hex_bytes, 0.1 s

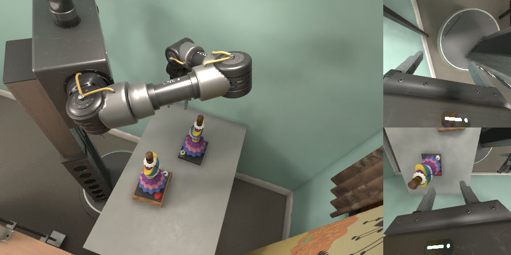R 18 843 639, 0 100 0, -100 0 9, 60. L -361 1298 774, 35 93 -11, -67 16 -72, 110. Base. Camera 1967, 8 84 53, 100 -9 0

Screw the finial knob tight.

done
